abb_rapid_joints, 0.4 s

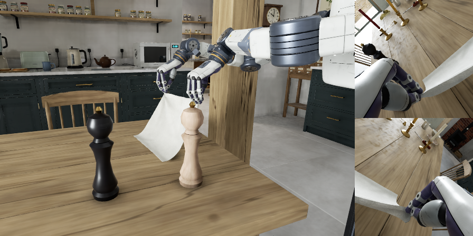R joints 40 61 -30 88 70 -60 -6, 618 -422 198, 9 1 -100, 95 30 9, 0, tips 13 51 122, 21 48 125, 1 51 127, -13 47 122, -27 49 110. L joints 80 -12 -88 77 41 -97 98, 530 -184 200, 3 -3 -100, -98 -21 -2, 0, tips 13 -42 124, 22 -49 125, 5 -51 125, -13 -47 122, -28 -49 109. Torso joints 700. Base. Camera 710 629 365, -13 -95 -27, -99 13 0
T_ROB_R: MoveAbsJ [40.1,61.2,-29.5,88.3,70.3,-60.5,-5.9], vmax, fine, tool0;
T_ROB_R: g_MoveTo 0.0;
T_ROB_R: Set_thumb [12.8,50.7,121.7];
T_ROB_R: Set_index [21.1,48.1,124.9];
T_ROB_R: Set_middle [1.0,51.3,126.6];
T_ROB_R: Set_ring [-12.6,47.3,121.7];
T_ROB_R: Set_little [-27.1,48.9,109.6];
T_ROB_L: MoveAbsJ [79.8,-12.2,-87.6,77.1,41.1,-97.1,98.5], vmax, fine, tool0;
T_ROB_L: g_MoveTo 0.0;
T_ROB_L: Set_thumb [13.3,-41.7,124.5];
T_ROB_L: Set_index [22.4,-49.3,125.4];
T_ROB_L: Set_middle [5.1,-51.2,125.3];
T_ROB_L: Set_ring [-12.5,-46.8,122.0];
T_ROB_L: Set_little [-27.6,-48.7,109.3];
Set_torso [700.2];
Set_base [0.0,0.0,0.0];

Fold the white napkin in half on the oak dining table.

T_ROB_R: MoveAbsJ [45.5,67.8,-26.1,96.8,72.0,-67.5,3.5], vmax, fine, tool0;
T_ROB_R: Set_thumb [18.5,73.6,108.8];
T_ROB_R: Set_index [18.8,32.6,117.1];
T_ROB_R: Set_middle [4.5,40.3,120.7];
T_ROB_R: Set_ring [-12.6,47.2,121.7];
T_ROB_L: MoveAbsJ [96.1,-10.5,-87.9,82.3,57.0,-95.4,98.5], vmax, fine, tool0;
T_ROB_L: g_MoveTo 0.3;
T_ROB_L: Set_thumb [19.5,-73.0,108.4];
T_ROB_L: Set_index [18.5,-31.1,116.6];
T_ROB_L: Set_middle [5.1,-41.9,120.4];
T_ROB_L: Set_ring [-12.5,-47.6,121.9];
T_ROB_L: Set_little [-27.9,-49.3,109.3];
Set_base [-0.1,0.1,0.0];
